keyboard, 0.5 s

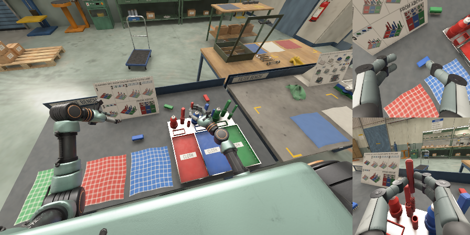R 103 552 468, -53 5 85, 85 1 53, 9, tips 0 -14 145, 12 12 147, -12 13 146. L -357 541 385, 21 85 49, 92 0 -40, 61, tips 0 40 145, 12 -38 146, -12 -39 146. Base. Head -12 54. Camera 791, 0 81 59, 100 0 0

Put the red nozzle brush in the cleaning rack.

R> a1 f41 w7 k1 j1 x9
